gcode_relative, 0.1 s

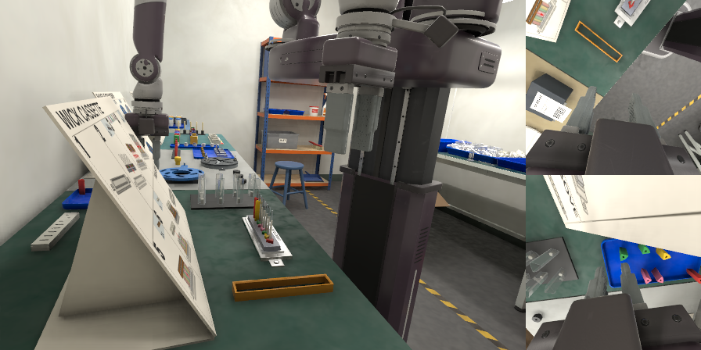R 384 -310 105, 0 0 -100, 94 -35 0, 24. L 267 191 232, 0 0 -100, -100 -8 0, 50. Base. Camera 607 459 284, -58 -78 -24, -81 58 6

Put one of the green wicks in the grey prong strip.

T1 G91 G1 X5.3 Y-1.7 Z-0.9 A0.1 B0.0 C4.1 S23.9
